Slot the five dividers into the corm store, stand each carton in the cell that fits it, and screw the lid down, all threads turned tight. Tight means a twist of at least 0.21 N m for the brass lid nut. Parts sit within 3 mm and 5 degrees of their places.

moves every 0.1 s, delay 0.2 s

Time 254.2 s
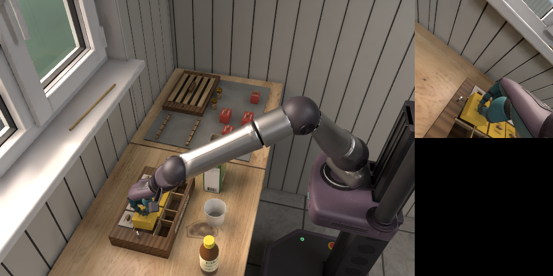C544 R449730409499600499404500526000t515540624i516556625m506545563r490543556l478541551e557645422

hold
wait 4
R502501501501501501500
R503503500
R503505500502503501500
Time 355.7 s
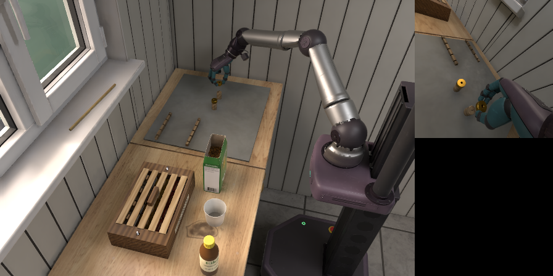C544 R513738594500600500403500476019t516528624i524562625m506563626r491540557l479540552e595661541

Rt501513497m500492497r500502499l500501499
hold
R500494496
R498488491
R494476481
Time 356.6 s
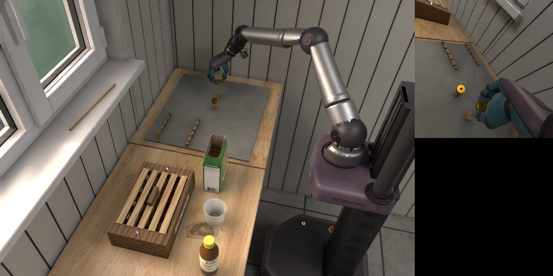C544 R511732589500600500403500476019t516528624i524562625m507563626r490543556l478541551e595656537

R473481425500479500500
R472491422500475500500
R472497421500473500500
R471499421500472500500
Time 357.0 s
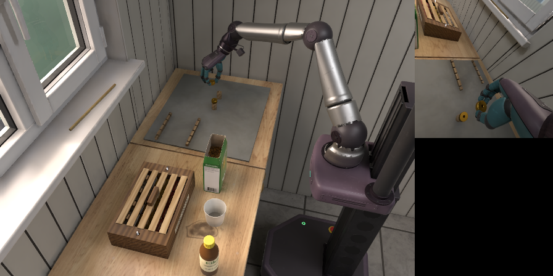C544 R504722572500600500407500464019t516528624i524562625m507563626r490543556l478541551e594647529

R471498421499472500500
R471498422499472500500
R472497423500472500500
R471498422500472500500
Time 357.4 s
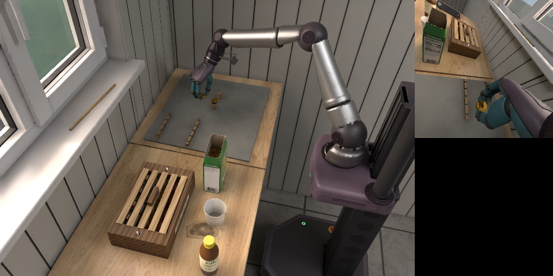C544 R493721542500600500425500434019t516528624i524562625m507563626r490543556l478541551e587646525

R470498423500472500500
R469498422499472500500
R470498421499472501500
R471498420499472501500
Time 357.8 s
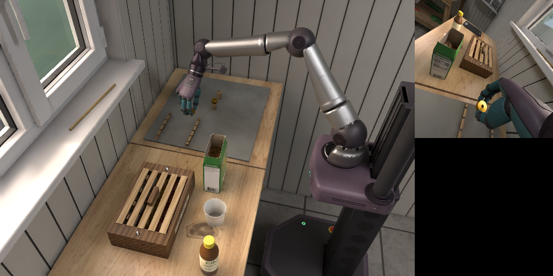C544 R482720517500600500450500414019t516528624i524562625m507563626r490543556l478541551e576649520

R471498420500472501500
R471500421500472500500
R470502421500472500500
R474510428500475500500
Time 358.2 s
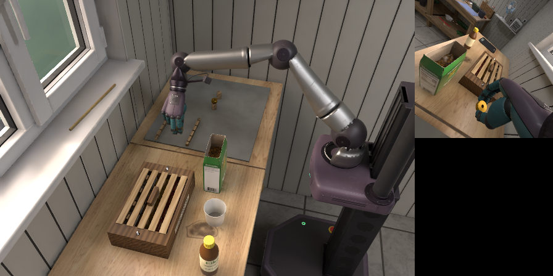C544 R472720490500600500481500402019t516528624i524562625m507563626r490543556l478541551e561657512

R479523440500479500500
R487532458500485500500
R493533477
R498524490500496501500
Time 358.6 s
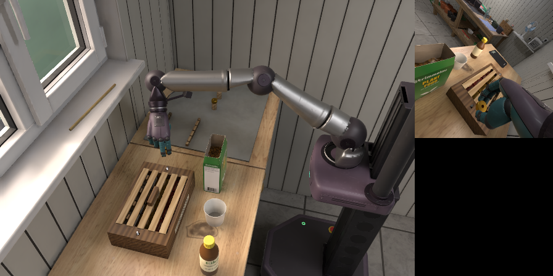C544 R462723466500600500510500401019t516528624i524562625m507563626r490543556l478541551e543672495

R500513498
hold
hold
hold
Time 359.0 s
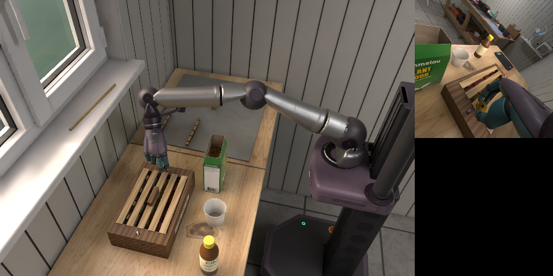C544 R459732460500600500518500402019t516528624i524562625m507563626r490543556l478541551e539680490

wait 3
R503499502
hold
hold
R502498502
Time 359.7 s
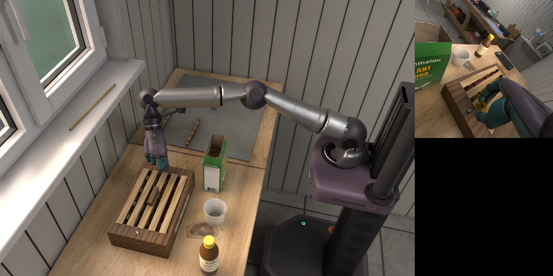C544 R459732460500600500518500402019t516528624i524562625m507563626r490543556l478541551e539680490

hold
hold
R502499501
Rt502513496i498495499m499491496
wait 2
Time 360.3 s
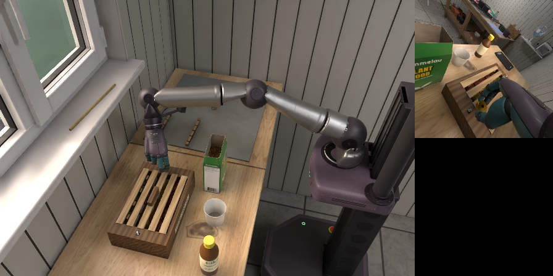C544 R460732460500600500518500402019t516528624i524562625m507563626r490543556l478541551e539679490

R505501505
R509503509t499513497i499494498m500492497
R512505511
R511505510
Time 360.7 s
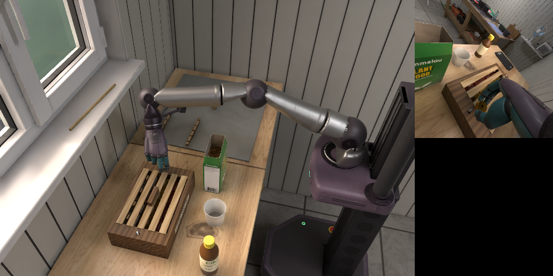C544 R460733460500600500518500402019t517529624i523562625m506563625r490543556l478541551e539679491

R507504506
R504502503
hold
hold
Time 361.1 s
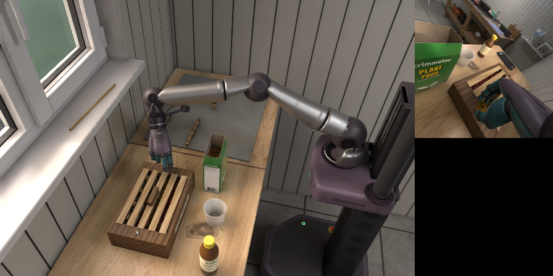C544 R463735463500600500518500402019t517528624i523562625m506563625r490543556l478541551e542675495

hold
hold
R501500500t499513496
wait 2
R501500500
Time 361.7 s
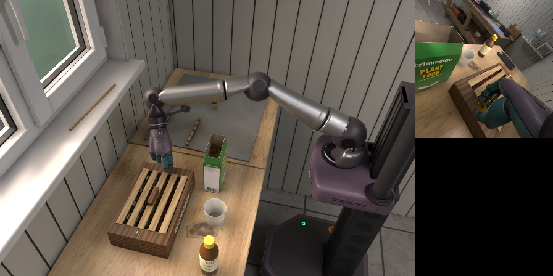C544 R463735463500600500518500402019t516528624i523562625m506563625r490543556l478541551e542675496

R500500500
hold
R501500501
R502500502
